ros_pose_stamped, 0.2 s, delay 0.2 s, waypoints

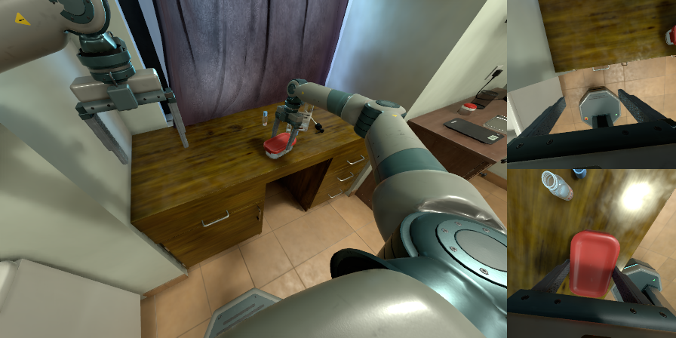R 690 -464 820, -3 21 -98, -98 -21 -1, 97. L 520 40 1084, 0 0 -100, 0 -100 0, 128. Camera 126 -36 1351, 62 -30 -72, -44 -90 0
right_pose: {position: {x: 0.6901, y: -0.4641, z: 0.8204}, orientation: {x: -0.772, y: 0.626, z: 0.080, w: 0.072}}
right_gripper: {position: 0.0968}
left_pose: {position: {x: 0.5199, y: 0.0400, z: 1.0843}, orientation: {x: -1.000, y: -0.001, z: 0.000, w: 0.001}}
left_gripper: {position: 0.1280}

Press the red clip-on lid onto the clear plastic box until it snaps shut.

right_pose: {position: {x: 0.6913, y: -0.4640, z: 0.8083}, orientation: {x: -0.772, y: 0.627, z: 0.085, w: 0.067}}
right_gripper: {position: 0.0868}
left_pose: {position: {x: 0.5209, y: 0.0391, z: 1.0839}, orientation: {x: -1.000, y: -0.001, z: 0.000, w: 0.001}}
